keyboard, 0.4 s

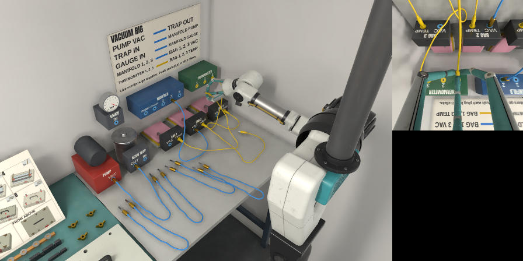R 59 913 1367, -57 58 59, -82 -41 -39, 9, tips 0 -12 199, 10 5 199, -8 5 198. Base. Camera 1101, 0 64 77, 100 0 0

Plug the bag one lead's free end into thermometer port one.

> a20 r6 w20 x9
